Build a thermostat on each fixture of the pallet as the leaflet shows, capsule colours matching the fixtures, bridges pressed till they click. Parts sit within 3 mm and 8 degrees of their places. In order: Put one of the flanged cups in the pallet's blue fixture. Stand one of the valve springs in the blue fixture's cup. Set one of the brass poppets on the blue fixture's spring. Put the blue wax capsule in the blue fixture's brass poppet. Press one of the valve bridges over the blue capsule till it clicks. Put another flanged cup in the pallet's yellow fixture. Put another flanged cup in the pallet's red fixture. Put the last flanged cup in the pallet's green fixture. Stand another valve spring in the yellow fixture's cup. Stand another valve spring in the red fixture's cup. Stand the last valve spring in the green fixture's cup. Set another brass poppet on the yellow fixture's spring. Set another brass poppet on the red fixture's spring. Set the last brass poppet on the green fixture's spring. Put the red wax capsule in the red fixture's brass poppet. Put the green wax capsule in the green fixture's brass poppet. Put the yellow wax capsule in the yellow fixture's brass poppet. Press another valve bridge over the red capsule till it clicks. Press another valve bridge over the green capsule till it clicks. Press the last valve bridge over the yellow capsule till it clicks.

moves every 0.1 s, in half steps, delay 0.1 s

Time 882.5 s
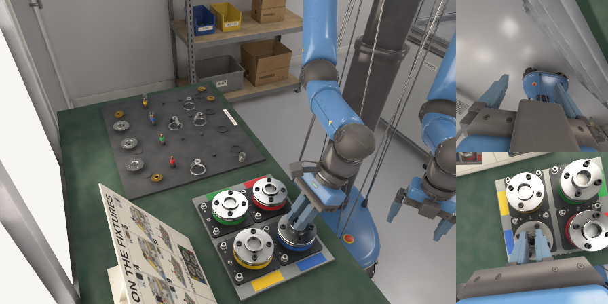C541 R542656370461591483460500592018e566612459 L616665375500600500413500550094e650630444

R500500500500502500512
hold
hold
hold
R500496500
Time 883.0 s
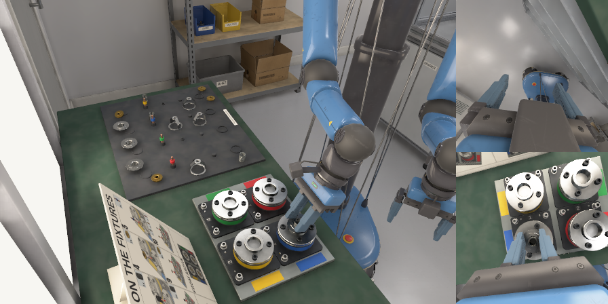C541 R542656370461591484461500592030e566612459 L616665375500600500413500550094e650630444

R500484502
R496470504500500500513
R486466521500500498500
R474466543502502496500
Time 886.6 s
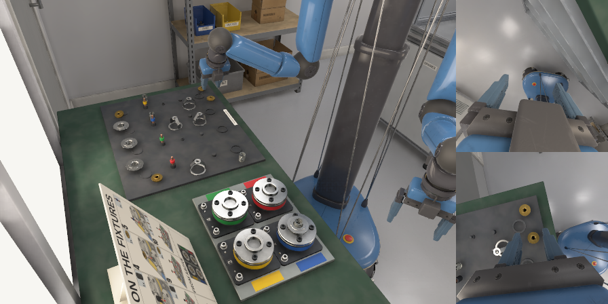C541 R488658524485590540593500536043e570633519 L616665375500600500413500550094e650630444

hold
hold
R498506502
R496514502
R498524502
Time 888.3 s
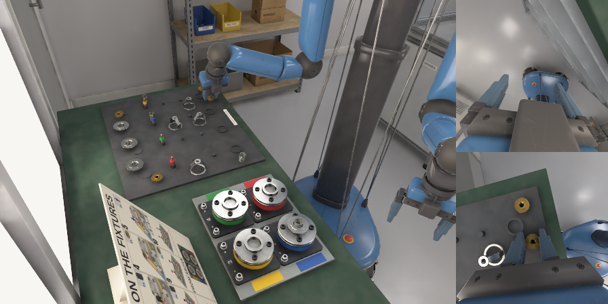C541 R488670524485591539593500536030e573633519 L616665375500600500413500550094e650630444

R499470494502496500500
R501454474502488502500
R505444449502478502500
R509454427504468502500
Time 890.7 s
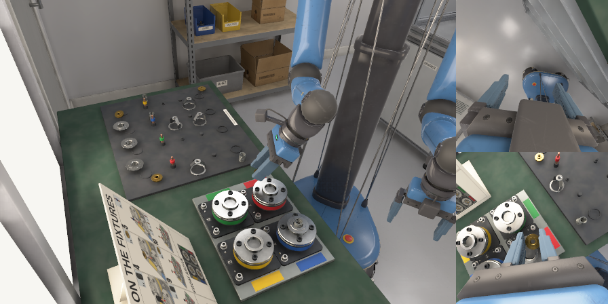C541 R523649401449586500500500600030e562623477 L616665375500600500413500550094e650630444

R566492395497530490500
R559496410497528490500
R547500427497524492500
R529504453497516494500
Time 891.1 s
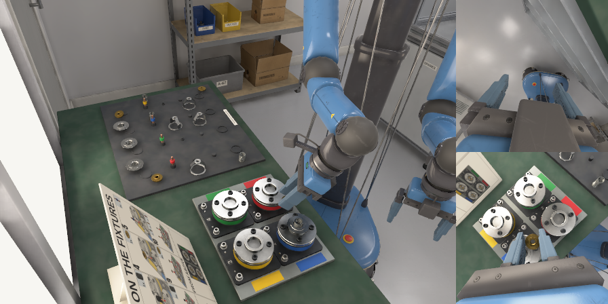C541 R538648378456589510520499598030e565605452 L616666375500600500413500550094e650630444

R514508477498508496500
R505508491
R502504498498502498500
hold
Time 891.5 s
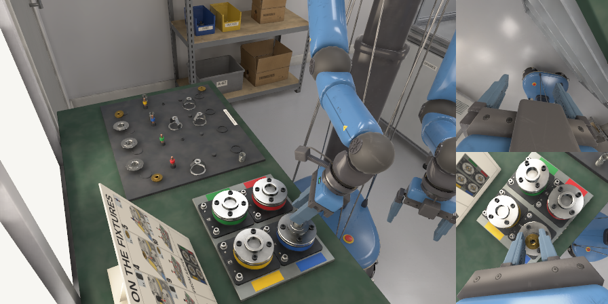C541 R542649372459590512528499596030e566596444 L616665375500600500413500550094e650630444

hold
hold
hold
hold
R498504502
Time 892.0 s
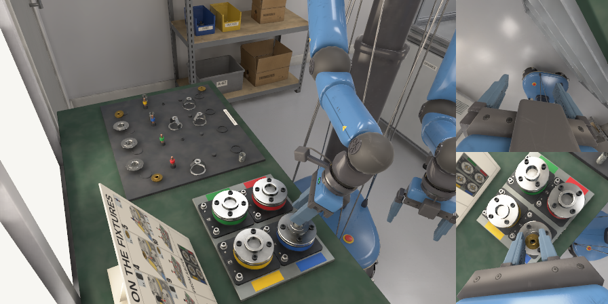C541 R542650371459591512529500596030e566596444 L616665375500600500413500550094e650630444

R498510502
R498516502
R500516500
R500514500
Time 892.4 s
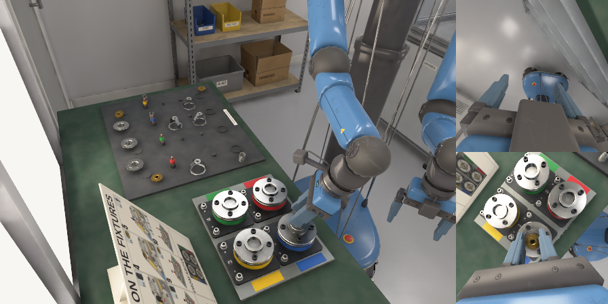C541 R542652372459591512529500596030e566596445 L616665375500600500413500550094e650630444

R500512500
hold
hold
R500500500500500500512
hold
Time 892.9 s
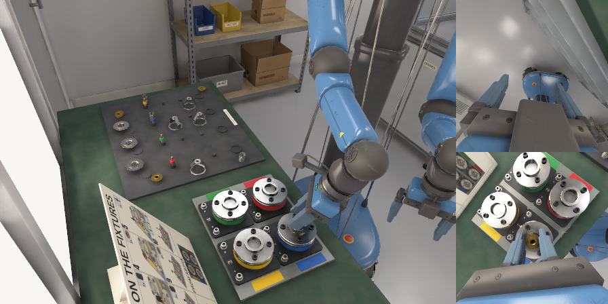C541 R542655372459591512529500596030e566596444 L616665375500600500413500550094e650630444

hold
hold
hold
hold
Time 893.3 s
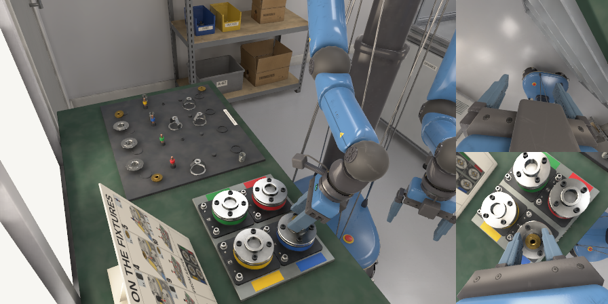C541 R542655372459591512529500596042e566596444 L616665375500600500413500550094e650630444

R500498500
R498488502
R495480507500500500484
R479482526
R457486549
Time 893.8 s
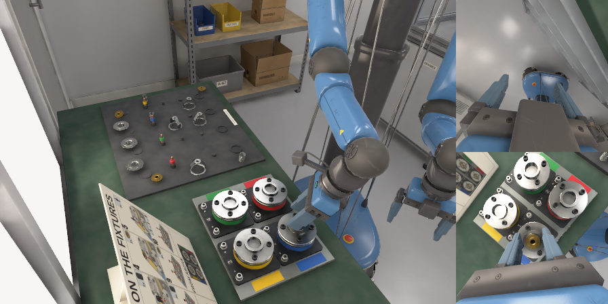C541 R541652372459591512529500596042e566597445 L616665375500600500413500550094e650630444

R435492571500498500500
R420498588
R413504597
R411504597
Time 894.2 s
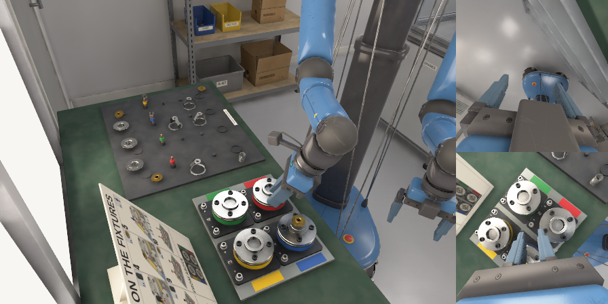C541 R528650386460591511528501596026e560611458 L616665375500600500413500550094e650630444

R411504597502498502500
R413506597
R413506597
R413504595
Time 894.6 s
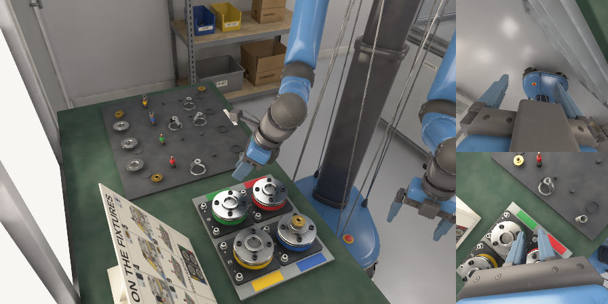C541 R508651408459591511527500596026e554621475 L616665375500600500413500550094e650630444

R411504595
R411504597500498500500
R413504597
R415504595
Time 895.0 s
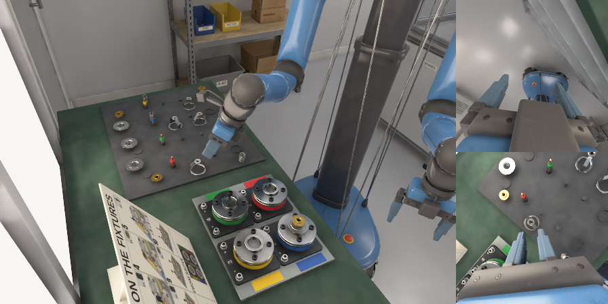C541 R488652429460591511526500597026e550626488 L616665375500600500413500550094e650630444

R413504595502500502500
R413504593
R413504593
R413504595500498502500
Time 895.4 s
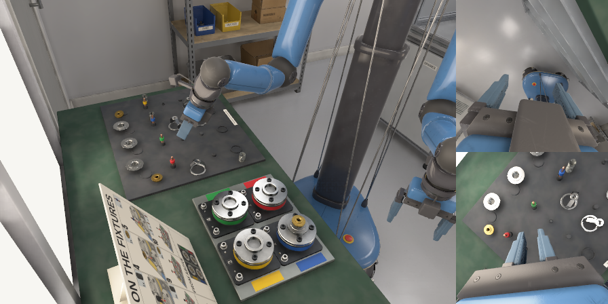C541 R469653450459591511525500597026e546628497 L616665375500600500413500550094e650630444

R413504595
R415504593
R426508582
R438512566
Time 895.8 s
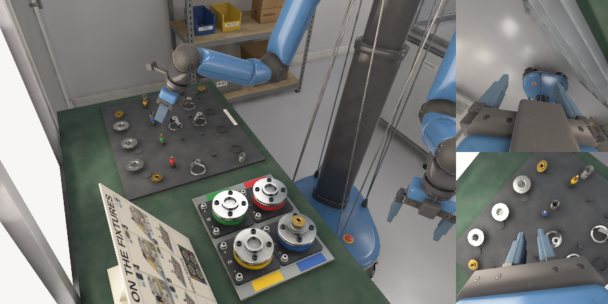C541 R449655472459591510524500597026e539628503 L616665375500600500413500550094e650630444

R460512542500498500500
R480510520
R493508507
hold
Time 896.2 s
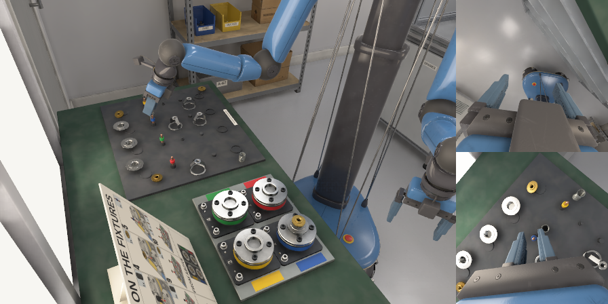C541 R440657482459591510524500597026e535626505 L616665375500600500413500550094e650630444

hold
hold
hold
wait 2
R500506500
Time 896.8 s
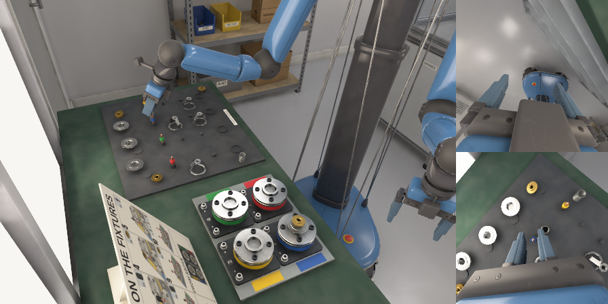C541 R439658482459591510524500597026e535626505 L616665375500600500413500550094e650630444

R500514500
R502524500
R502530500
R500526500
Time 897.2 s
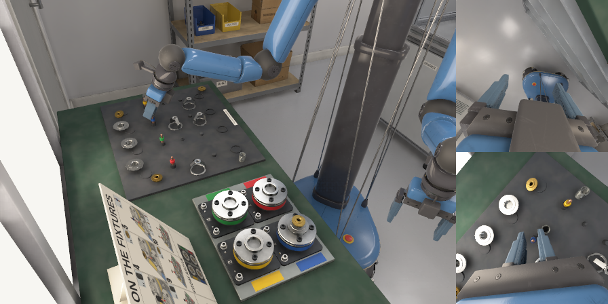C541 R440662482459591510524500597026e536627505 L616665375500600500413500550094e650630444

R500516500500500500474
hold
R500502500
hold
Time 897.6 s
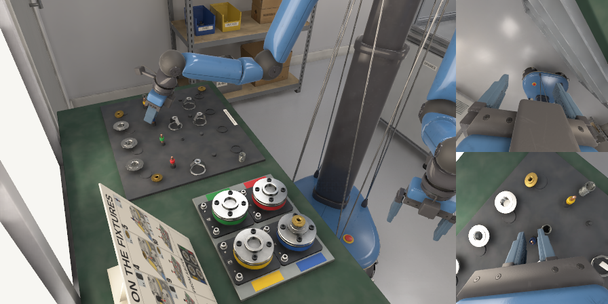C541 R440665482459591510524500597020e536627506 L616665375500600500413500550094e650630444

hold
hold
R500496500
R500484500
R502470498
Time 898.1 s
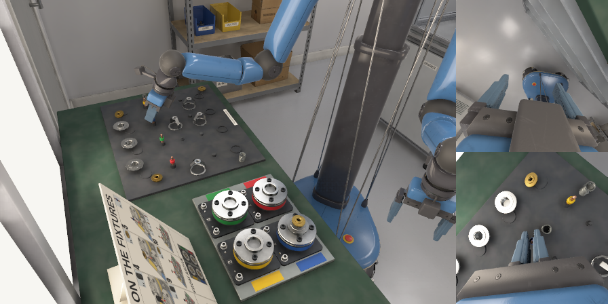C541 R440665482459591510524500597012e536627506 L616665375500600500413500550094e650630444

R509454487
R519444472
R539450444
R556464418
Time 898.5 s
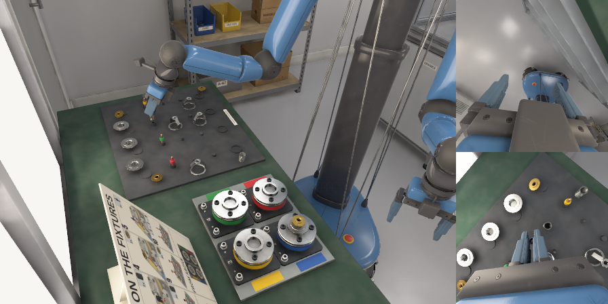C541 R442656479459591510524500597012e536626504 L616665375500600500413500550094e650630444

R565478405
R568486399500500500500
R570490399
R572492400
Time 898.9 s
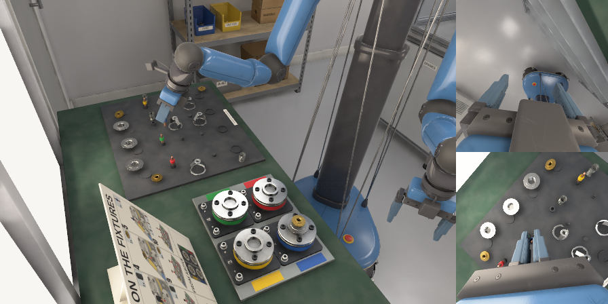C541 R456650459459590510524500597012e539626497 L616665375500600500413500550094e650630444

R575492404
R577492404
R577492404500498500500
R579492408
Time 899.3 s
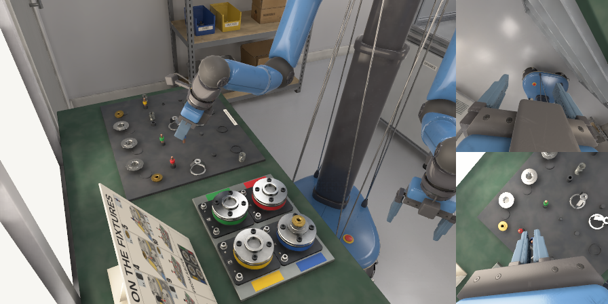C541 R473648437458590510524500597012e543625488 L616665375500600500413500550094e650630444

R581490409
R583492409
R586492411
R588490413
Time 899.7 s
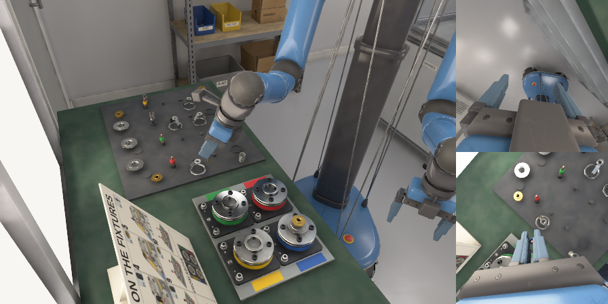C541 R491646416458590510523500597012e548621478 L616665375500600500413500550094e650630444

R588490415498498498500
R590490417
R593490420
R593490420
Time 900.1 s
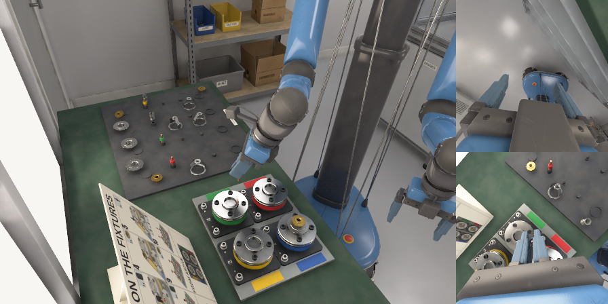C541 R511644397458590510523500597012e554615465 L616665375500600500413500550094e650630444

R593492422
R591494425
R580498436
R563500449
